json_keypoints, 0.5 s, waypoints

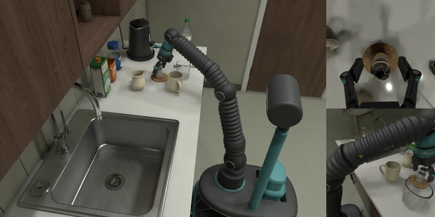R 534 -270 223, 32 -13 -94, -38 -93 0, 75. Camera 288 1035 1024, 13 -76 -63, -99 -17 0
{"arm": {"points": [496.0, -254.8, 335.8, 552.1, -226.0, 223.2, 516.3, -314.1, 223.0]}}

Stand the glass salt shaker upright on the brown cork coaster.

{"arm": {"points": [492.2, -253.1, 345.7, 548.3, -224.2, 233.1, 512.6, -312.4, 232.9]}}
